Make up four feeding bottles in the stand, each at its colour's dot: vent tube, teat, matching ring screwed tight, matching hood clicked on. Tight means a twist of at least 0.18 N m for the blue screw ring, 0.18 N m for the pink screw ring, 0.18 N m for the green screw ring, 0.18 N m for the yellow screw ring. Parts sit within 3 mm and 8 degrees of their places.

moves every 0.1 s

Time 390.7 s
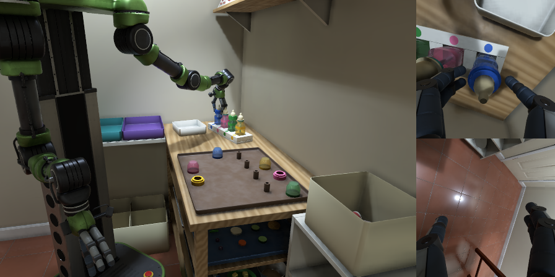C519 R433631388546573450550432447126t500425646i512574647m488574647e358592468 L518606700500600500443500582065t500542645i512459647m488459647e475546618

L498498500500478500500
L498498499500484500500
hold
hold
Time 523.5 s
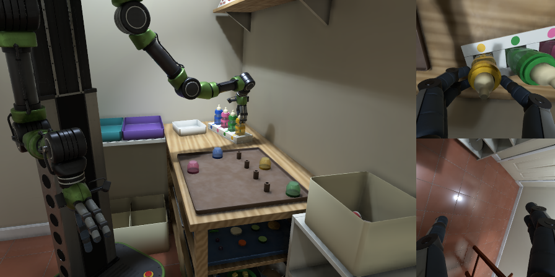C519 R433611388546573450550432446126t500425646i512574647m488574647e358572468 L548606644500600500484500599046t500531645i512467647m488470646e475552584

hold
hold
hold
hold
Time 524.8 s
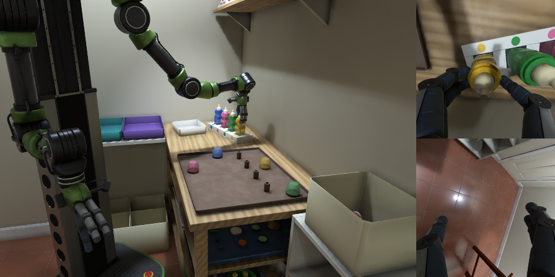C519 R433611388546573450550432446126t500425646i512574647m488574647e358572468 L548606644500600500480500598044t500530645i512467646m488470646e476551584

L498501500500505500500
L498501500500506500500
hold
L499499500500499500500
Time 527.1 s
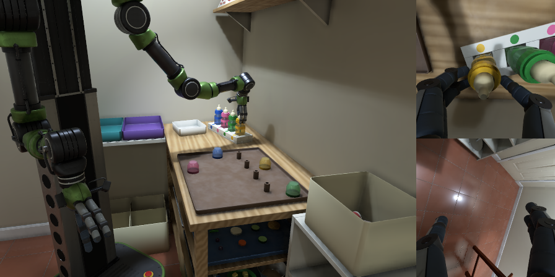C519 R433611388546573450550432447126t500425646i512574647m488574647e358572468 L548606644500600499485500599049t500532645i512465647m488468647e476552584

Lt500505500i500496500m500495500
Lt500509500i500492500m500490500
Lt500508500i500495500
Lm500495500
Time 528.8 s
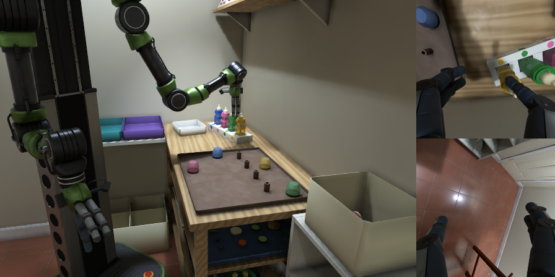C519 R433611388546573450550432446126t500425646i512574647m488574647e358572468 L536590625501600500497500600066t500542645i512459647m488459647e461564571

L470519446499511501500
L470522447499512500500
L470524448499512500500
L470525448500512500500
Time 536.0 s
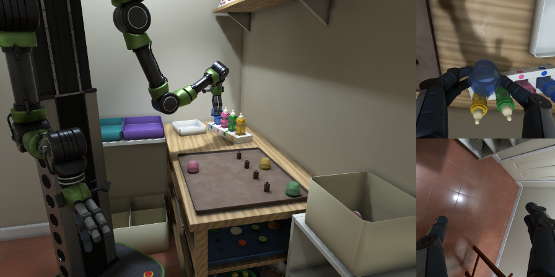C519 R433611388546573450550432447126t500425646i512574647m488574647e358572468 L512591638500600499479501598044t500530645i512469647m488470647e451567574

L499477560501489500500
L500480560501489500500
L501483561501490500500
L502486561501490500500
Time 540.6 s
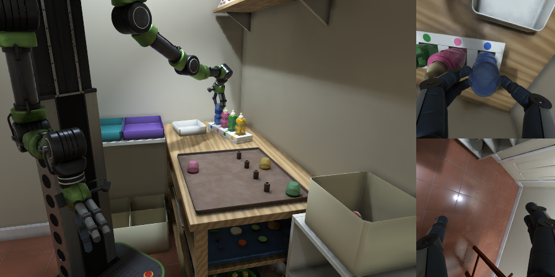C519 R433611388546573450550432447126t500425646i512574647m488574647e358572468 L518599700502600500450501587044t500530645i512469647m488470647e473528617

L498502500
L498502499
L499499499
hold
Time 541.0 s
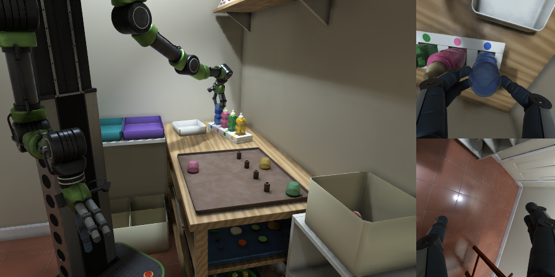C519 R433611388546573450550432446126t500425646i512574647m488574647e358572468 L518599700502600500450501587044t500530645i512469646m488470646e474528618

hold
hold
L498499499
hold
hold
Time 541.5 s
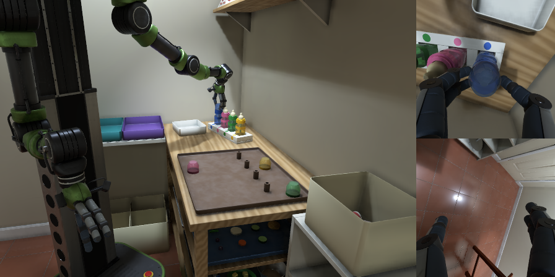C519 R433611388546573450550432447126t500425646i512574647m488574647e358572468 L518599700502600500450501587044t500530645i512469646m488470646e474528617

L498498499
L499497499
L499496499
L499495499
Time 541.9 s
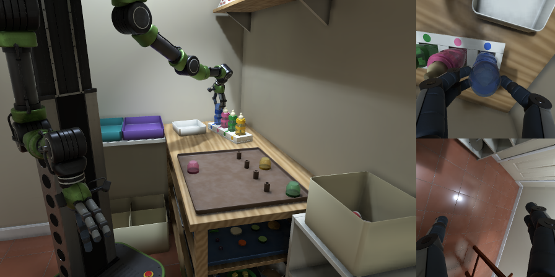C519 R433611388546573450550432447126t500425646i512574647m488574647e358572468 L518599699502600500450501587044t500531645i512469646m488470646e473529617

hold
hold
hold
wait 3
L498497499
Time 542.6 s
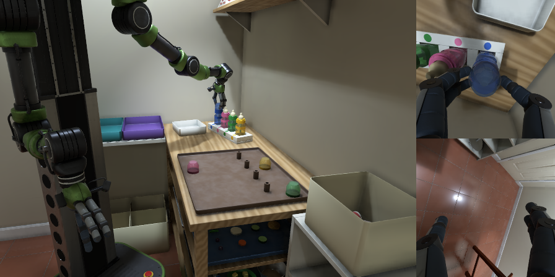C519 R433611388546573450550432447126t500425646i512574647m488574647e358572468 L518598699502600500450501587044t500531645i512469646m488470646e473529617

hold
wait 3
L498499499
L498500499
L498501499
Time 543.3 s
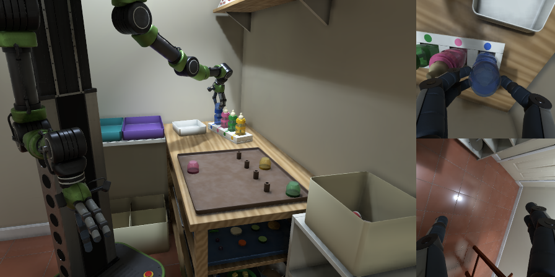C519 R433611388546573450550432447126t500425646i512574647m488574647e358572468 L518598699502600500450501587044t500531645i512469646m488470646e473530617

L499502499
hold
L499501499
hold
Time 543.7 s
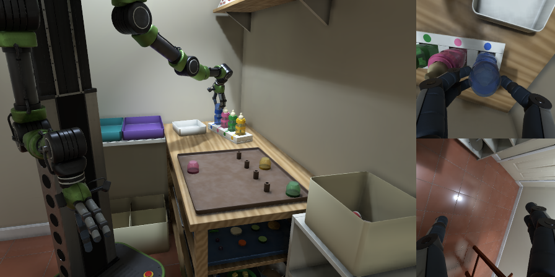C519 R433611388546573450550432447126t500425646i512574647m488574647e358572468 L518599699502600500450501587044t500531645i512469646m488470646e473529617

L498501499
hold
L498501499
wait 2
Lt500490498i500509498m500508499
Lt500497500i500503500m500502500
Lt500501500i500499500m500499500
Lt500502500i500498500m500498500
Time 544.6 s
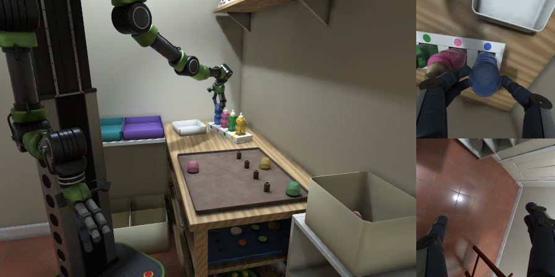C519 R433611388546573450550432447126t500425646i512574647m488574647e358572468 L518599699502600500450501587046t500532645i512468647m488469646e473529617

Lt500503500i500497500m500497500
Lt500504500i500495500m500496500
Lt500508500i500493500m500493500
hold
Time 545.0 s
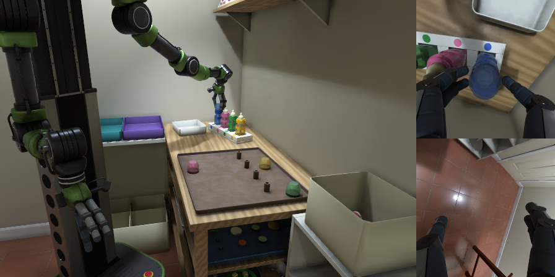C519 R433611388546573450550432447126t500425646i512574647m488574647e358572468 L518600699502600499450501587057t500538645i512463647m488464646e473529617

hold
hold
L499496500t500500501
L499488499m500499501
L498477498
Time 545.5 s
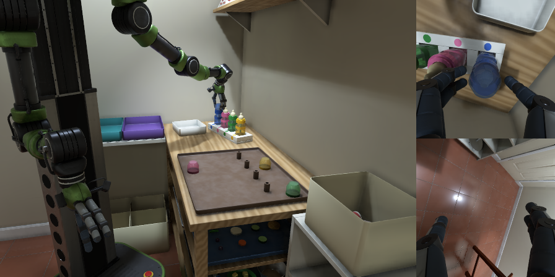C519 R433611388546573450550432447126t500425646i512574647m488574647e358572468 L518598699502600499450502587063t500541645i512460647m488461646e473529617

L497466491500501500500
L495461481500503500500
L493471463500505500500
L491485447500507500500
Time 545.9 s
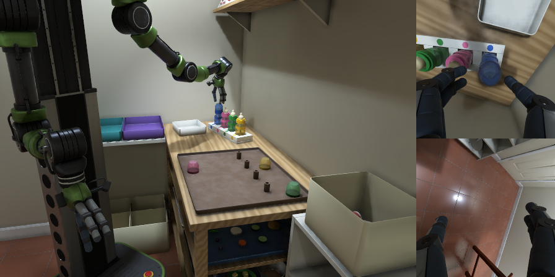C519 R433611388546573450550432447126t500425646i512574647m488574647e358572468 L517588694502600500453501588063t500540646i512460647m488460647e470538611

L489496437500509501500
L489500433500510501500
L488501432499510501500
L488502431499510500500
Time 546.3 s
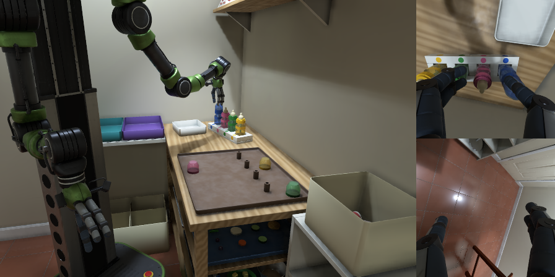C519 R433611388546573450550432446126t500425646i512574647m488574647e358572468 L515587676502600501461500592063t500540646i512460647m488460647e463554596

L487503432499509500500
L486504432499509500500
L486505432499509501500
L486506432500509501500
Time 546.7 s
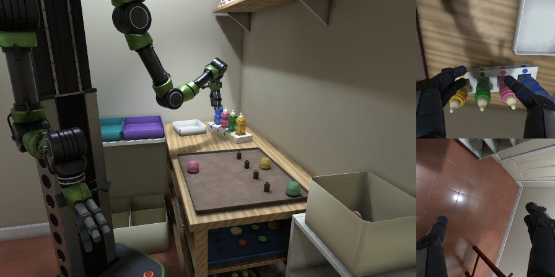C519 R433611388546573450550432447126t500425646i512574647m488574647e358572468 L510588650502600500472500596063t500540646i512460647m488460647e454564580

L486508433500509501500
L486510434499509500500
L485511435499509500500
L485512435499508500500
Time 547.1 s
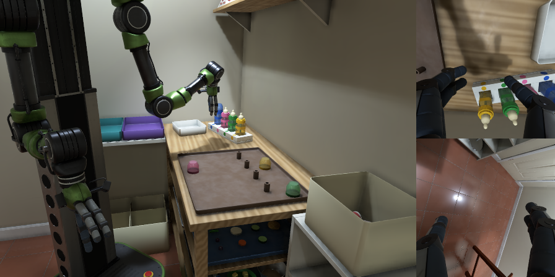C519 R433611388546573450550432447126t500425646i512574647m488574647e358572468 L506591628502600500482500598063t500540646i512460647m488460647e443570567

L486513435499508501500
L487515436499508501500
L487516436499508500500
L486516436499509500500
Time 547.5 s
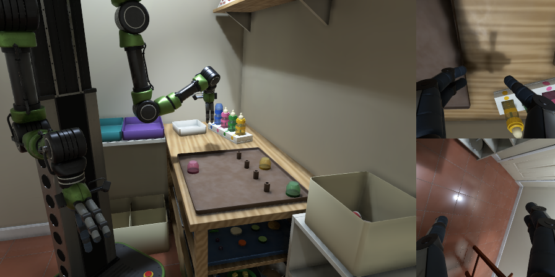C519 R433611388546573450550432446126t500425646i512574647m488574647e358572468 L502595609501600500490500600063t500540646i512460647m488460647e429573557

L486515436499509500500
L487515437500509500500
L488515438500510500500
L488515438499511500500
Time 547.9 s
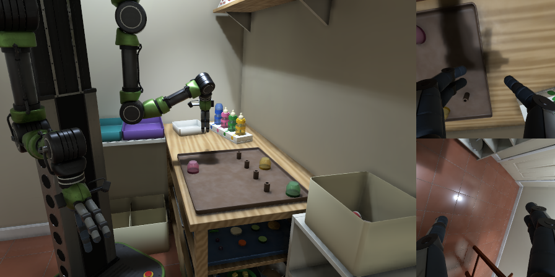C519 R433611388546573450550432446126t500425646i512574647m488574647e358572468 L497601585501600501502499600063t500540646i512460647m488460647e416572553

L487515437499512500500
L487514437499512500500
L486514436499513500500
L486514436499514501500
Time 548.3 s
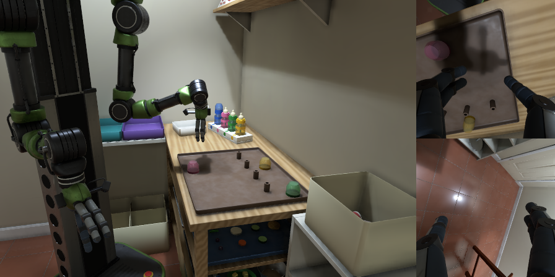C519 R433611388546573450550432446126t500425646i512574647m488574647e358572468 L493606564501600501516499599063t500540646i512460647m488460647e407571556

L486515436499515501500
L488517439498515500500
L486521447498513500500
L486524457498511500500
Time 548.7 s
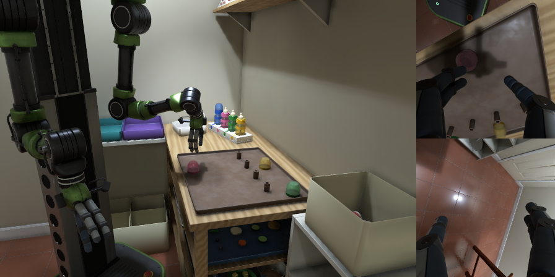C519 R433611388546573450550432446126t500425646i512574647m488574647e358572468 L488611544500600501532499595063t500540646i512460647m488460647e406571563

L486524470499508501500
L489521480499506501500
L493513489
hold
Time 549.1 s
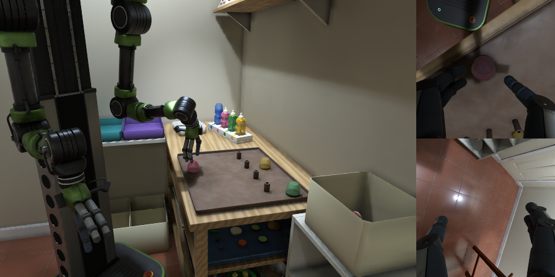C519 R433611388546573450550432446126t500425646i512574647m488574647e358572468 L485619536500600501540500592063t500540646i512460647m488460647e406570566

L498502499
hold
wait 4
L500500501
hold
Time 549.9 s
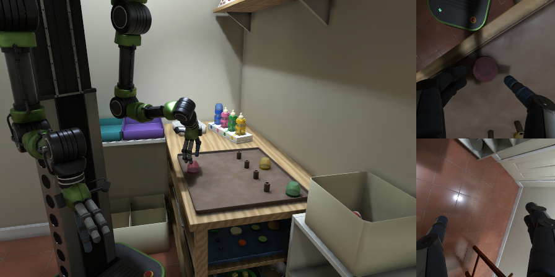C519 R433611388546573450550432446126t500425646i512574647m488574647e358572468 L484619535499600500540500592063t500540646i512460647m488460647e406570566

L500501501
L500500501
hold
hold
L499502501
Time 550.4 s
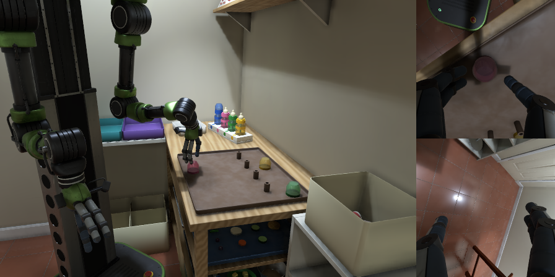C519 R433611388546573450550432446126t500425646i512574647m488574647e358572468 L484619535499600500540500592063t500540646i512460647m488460647e406570566

L499505501
L499510501
L499513501500500499500
L498515501
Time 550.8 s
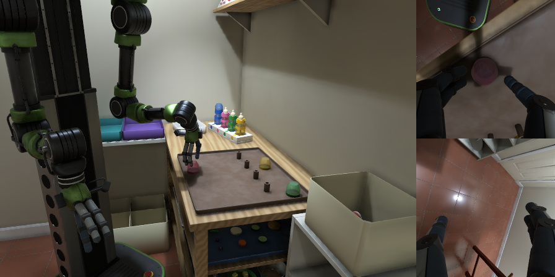C519 R433611388546573450550432446126t500425646i512574647m488574647e358572468 L484623536500600500540500592063t500540646i512460647m488460647e406570566

L498515501
L499514500
L499513500
L500510500
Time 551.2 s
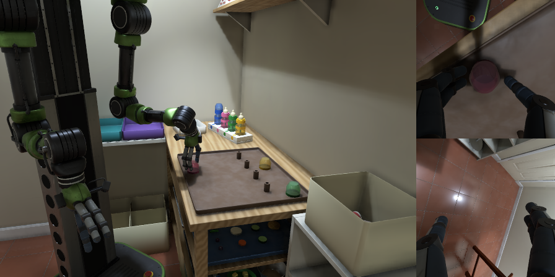C519 R433611388546573450550432446126t500425646i512574647m488574647e358572468 L484628535500600500540500592063t500540646i512460647m488460647e405570567

L500507500
hold
L499502500
hold
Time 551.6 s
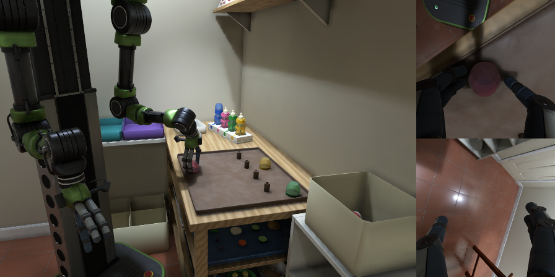C519 R433611388546573450550432446126t500425646i512574647m488574647e358572468 L484629535500600500540500592063t500540646i512460647m488460647e405570567

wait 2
Lt500495500i500505500m500505500
hold
Lt500495500i500505500m500505500
Lt500495500i500505500m500505500
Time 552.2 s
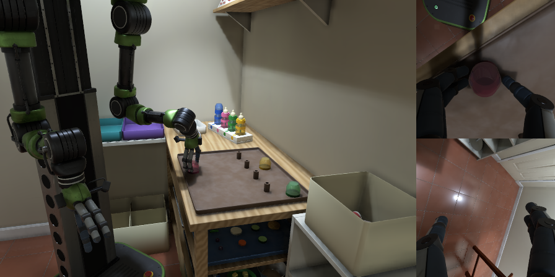C519 R433611388546573450550432446126t500425646i512574647m488574647e358572468 L484629535500600500540500592054t500536646i512464647m488465647e405570567

Lt500495500i500505500m500505500
Lt500494500i500505500m500506500
Lt500494500i500505500m500506500
Lt500498500i500501500m500502500
Lt500493498i500505499m500506498
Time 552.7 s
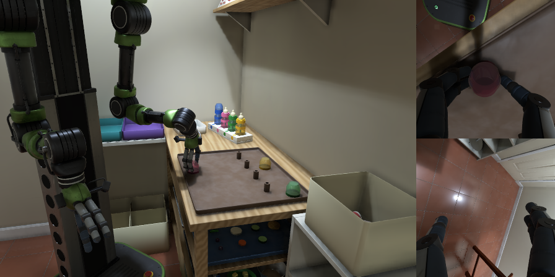C519 R433611388546573450550432446126t500425646i512574647m488574647e358572468 L484629535500600500540500592047t500532646i512468647m488468647e405570567

Lt500487496i500509498m500510497
Lt500483495i500512497m500513497
Li500512497
Li500513497m500514497
hold
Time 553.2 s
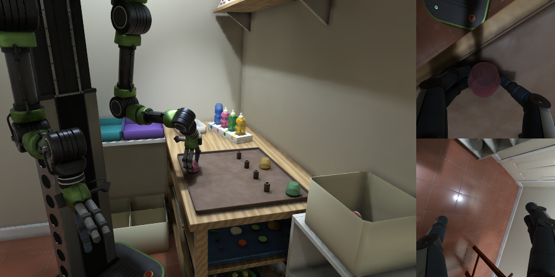C519 R433611388546573450550432446126t500425646i512574647m488574647e358572468 L484629535500600500540500592044t500530645i512469647m488469647e405570567

hold
L501491502
L503481506500498500500
L508471517500495500500
L511466529500492500500
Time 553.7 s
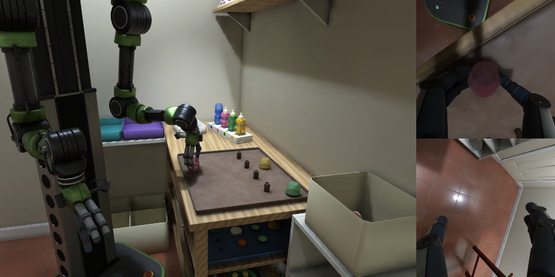C519 R433611388546573450550432446126t500425646i512574647m488574647e358572468 L485624537500600500538500592044t500530645i512469647m488469647e405570566

L514466541500489500500
L516469550500486500500
L516474555500485500500
L517477558501485500500
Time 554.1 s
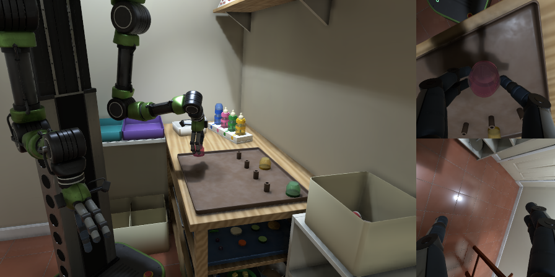C519 R433611388546573450550432446126t500425646i512574647m488574647e358572468 L491614552500600499524501597044t500530645i512469647m488469647e405571560

L516479558501486500500
L515480558501487499500
L515480558501487499500
L516479559501488500500
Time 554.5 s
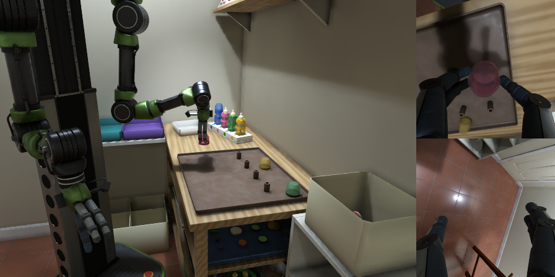C519 R433611388546573450550432446126t500425646i512574647m488574647e358572468 L496607571501600499509501600044t500530645i512469647m488469647e411572554

L516478559501488500500
L516478559501489500500
L516478559501490500500
L516478559501490500500
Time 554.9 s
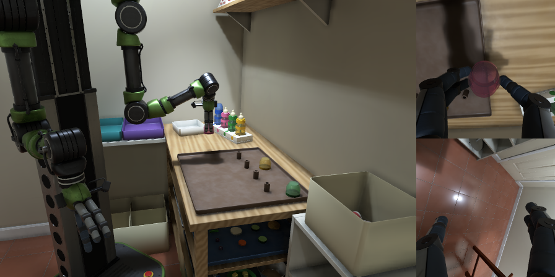C519 R433611388546573450550432446126t500425646i512574647m488574647e358572468 L501601588500600499497501600044t500530645i512469647m488469647e424573554

L517478558501491500500
L517478558501491500500
L516479559501491500500
L514479560501491500500
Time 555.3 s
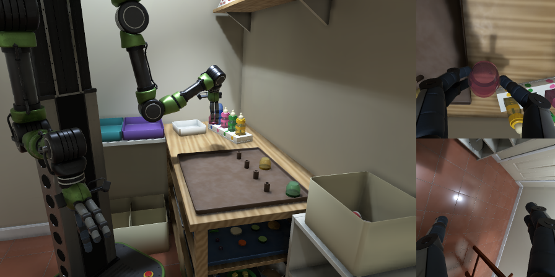C519 R433611388546573450550432446126t500425646i512574647m488574647e358572468 L508594607500600499487501599044t500530645i512469647m488469647e438571561

L514479560501491500500
L514480559501491500500
L515481559501490500500
L515483560501490500500
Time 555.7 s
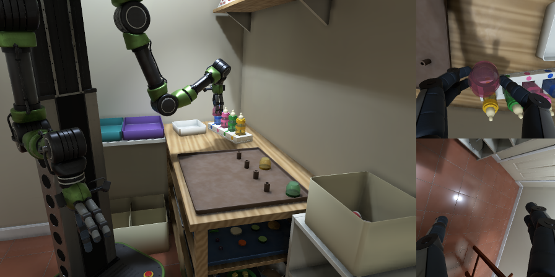C519 R433611388546573450550432447126t500425646i512574647m488574647e358572468 L514587629500600499475501597044t500530645i512469647m488469647e452567571

L515485561501490500500
L514487561501490500500
L514490561501490499500
L514492562501490499500
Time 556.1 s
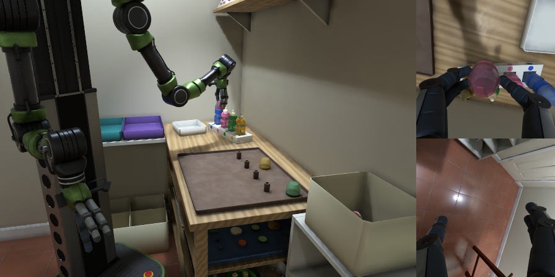C519 R433611388546573450550432447126t500425646i512574647m488574647e358572468 L519583650500600500464500593044t500530645i512469647m488469647e463559585

L514494562500490499500
L514496562500490500500
L514500560501490500500
L514506555501490499500
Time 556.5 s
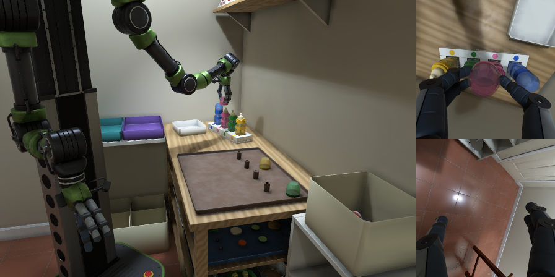C519 R433611388546573450550432447126t500425646i512574647m488574647e358572468 L525582671500600499453501588044t500530645i512469647m488469647e472547599

L509519539501493499500
L503531521
L499534507
L499529501
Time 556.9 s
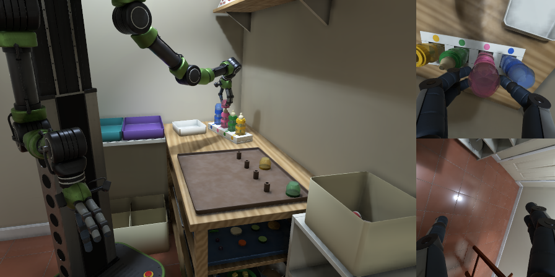C519 R433611388546573450550432447126t500425646i512574647m488574647e358572468 L527590681500600499448501585044t500530645i512469647m488469647e475539605

L499517500
L499508500
hold
hold
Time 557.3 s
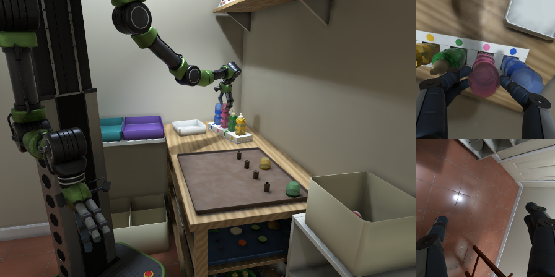C519 R433611388546573450550432447126t500425646i512574647m488574647e358572468 L527595681500600500448500585044t500530645i512469647m488469647e475539605

hold
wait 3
L498498499
hold
hold
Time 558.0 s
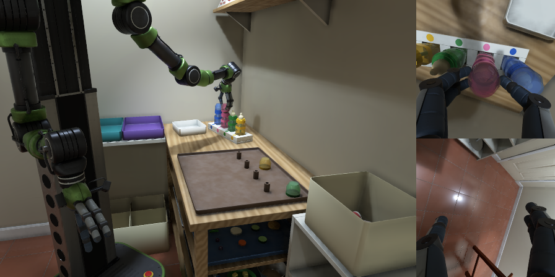C519 R433611388546573450550432447126t500425646i512574647m488574647e358572468 L527595681500600500448500585044t500530645i512469647m488469647e475540605

L498499499
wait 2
L499500499
L500501499
L501502499
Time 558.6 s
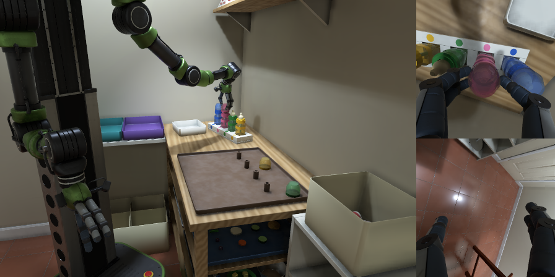C519 R433611388546573450550432447126t500425646i512574647m488574647e358572468 L527595681500600500448500585044t500530645i512469647m488469647e475540605

L501502500499500500500
L501503500
L500503500
hold
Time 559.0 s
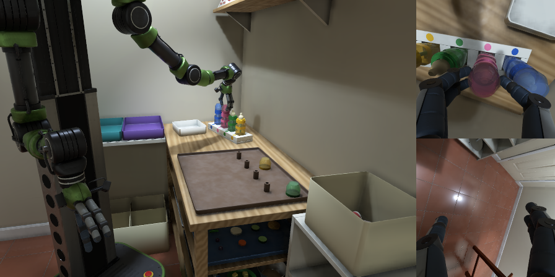C519 R433611388546573450550432447126t500425646i512574647m488574647e358572468 L528597681500600499448501585044t500530645i512469647m488469647e476538606

L499502499
hold
L499502499
hold
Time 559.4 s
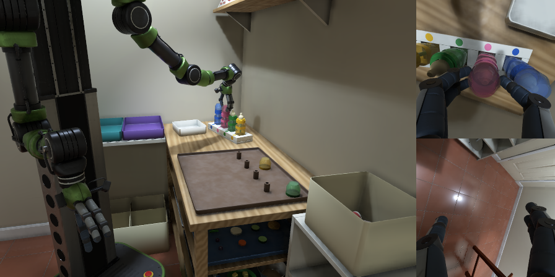C519 R433611388546573450550432447126t500425646i512574647m488574647e358572468 L528598681500600499448501585044t500530645i512469646m488469647e476538606

L499501500
L499501500
hold
L499501499
